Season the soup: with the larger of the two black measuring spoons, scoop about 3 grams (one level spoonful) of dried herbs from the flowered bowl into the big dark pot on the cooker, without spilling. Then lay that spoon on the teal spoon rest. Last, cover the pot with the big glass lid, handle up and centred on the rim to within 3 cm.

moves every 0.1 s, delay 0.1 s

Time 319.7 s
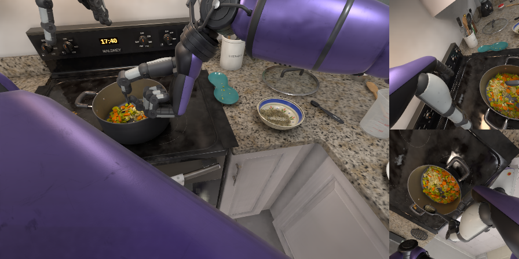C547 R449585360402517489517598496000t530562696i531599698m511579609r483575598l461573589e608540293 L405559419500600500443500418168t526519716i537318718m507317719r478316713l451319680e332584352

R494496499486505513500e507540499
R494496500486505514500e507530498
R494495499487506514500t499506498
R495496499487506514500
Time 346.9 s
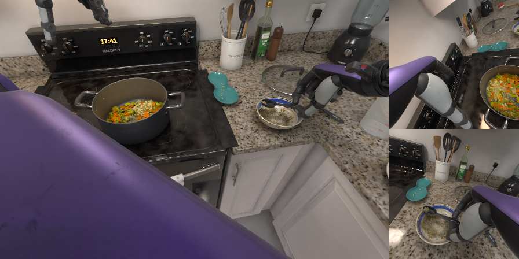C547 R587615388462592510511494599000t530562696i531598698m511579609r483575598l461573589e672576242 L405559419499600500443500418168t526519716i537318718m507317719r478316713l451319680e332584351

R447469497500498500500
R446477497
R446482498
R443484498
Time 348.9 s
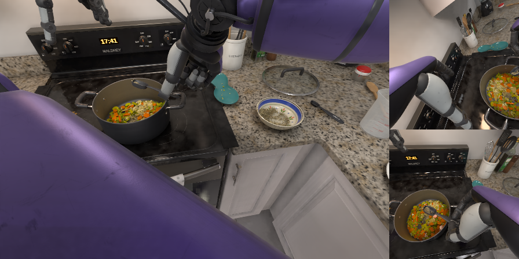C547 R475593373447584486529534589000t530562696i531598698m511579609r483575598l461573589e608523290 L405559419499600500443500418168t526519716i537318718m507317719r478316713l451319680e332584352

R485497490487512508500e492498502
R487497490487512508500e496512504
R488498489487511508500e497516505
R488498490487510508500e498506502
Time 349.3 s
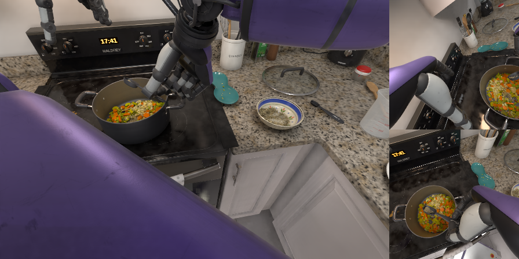C547 R467592368434573480539555573000t530562696i531598698m511579609r483575598l461573589e604522291 L405559419500600500443500418168t526519716i537318718m507317719r478316713l451319680e332584352

R488499490486510509500e500505501
R488497490486511509500e500512503
R488497491487511509500e503522504
R489497492487510509500e502524505
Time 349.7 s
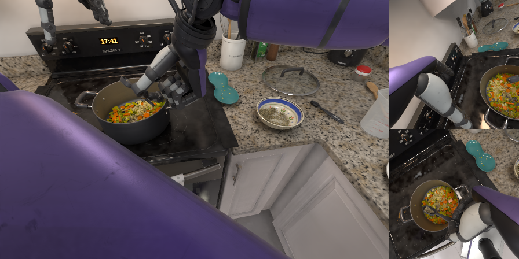C547 R461590364421558479542574552000t530562696i531598698m511579609r483575598l461573589e604524292 L405559419500600500443500418168t526519716i537318718m507317719r478316713l451319680e332584352

R489497492486509509500e503525504
R489496493486509510500e503514502
R489497493486509511500e506515501
R490496495487508511500e509524501
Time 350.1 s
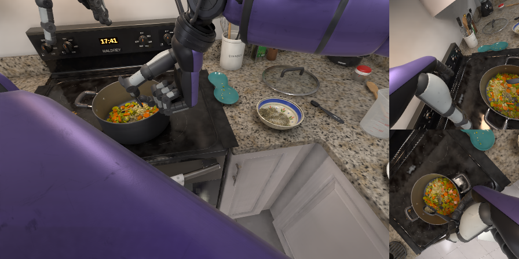C547 R455588361411542482536589528000t530562696i531598698m511579609r483575598l461573589e605528292 L405559419500600500443500418168t526519716i537318718m507317719r478316713l451319680e332584352

R491495496487508512500
R492495496486508512500
R491495497486507512500
R492496498486506513500e508529500
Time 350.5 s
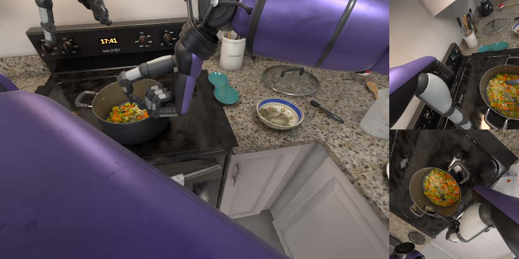C547 R451585360403522487522598503000t530562696i531598698m511579609r483575598l461573589e608538293 L405559419500600500443500418168t526519716i537318718m507317719r478316713l451319680e332584352

R493496498486506513500e508525499
R494495499487505513500e506534500
R494495499487505513500
R495497500487506514500
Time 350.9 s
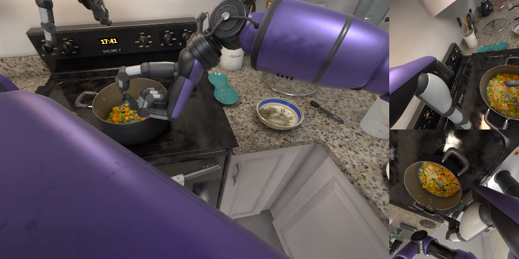C547 R447582361400501494502598480000t530562696i531598698m511579609r483575598l461573589e611548293 L405559419500600500443500418168t526519716i537318718m507317719r478316713l451319680e332584352

R495496500487506514500
R496496500487506514500e507537495
R496496499487506514500e508532494
R496496499488506514500e506540493
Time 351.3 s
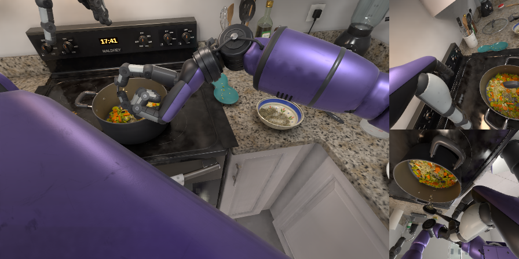C547 R445579362402480507479590461000t530562696i531598698m511579609r483575598l461573589e614562291 L405559419500600500443500418168t526519716i537318718m507317719r478316713l451319680e332584352

R496498500489506513500e504544492
R498498500493504509500
hold
hold
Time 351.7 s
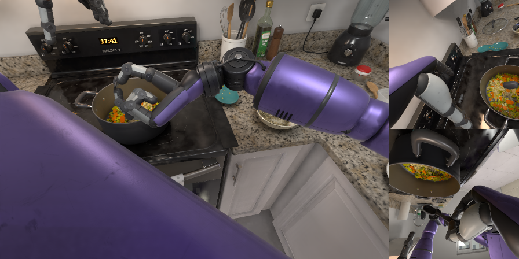C547 R444577363406469516465581453000t530562696i531598698m511579609r483575598l461573589e616572288 L405559419500600500443500418168t526519716i537318718m507317719r478316713l451319680e332584352

hold
hold
hold
hold
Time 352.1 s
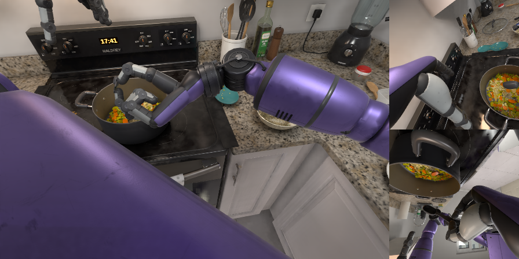C547 R444578363406469515466581453000t530562696i531598698m511579609r483575598l461573589e616572288 L405559419500600500443500418168t526519716i537318718m507317719r478316713l451319680e332584352

R498499498
hold
hold
hold
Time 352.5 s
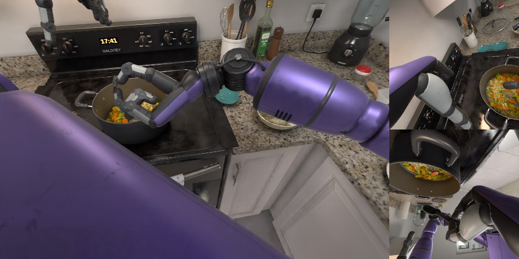C547 R444578362406469515466581453000t530562696i531598698m511579609r483575598l461573589e616572289 L405559419500600500443500418168t526519716i537318718m507317719r478316713l451319680e332584352

R508500500505497494500
R516500500510493489500
R519499502512491487500
R517500501512491487500
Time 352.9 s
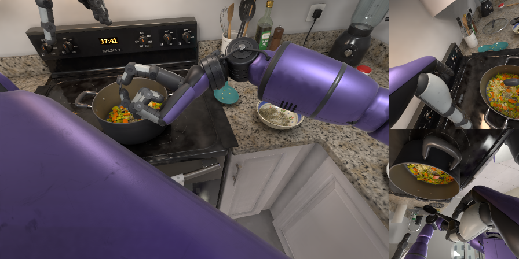C547 R450579362402480504480590461000t530562696i531598698m511579609r483575598l461573589e616562290 L405559419500600500443500418168t526519716i537318718m507317719r478316713l451319680e332584352

R516500501511492487500
R516499500511493487500
R517499500512492487500
R519499500512492486500
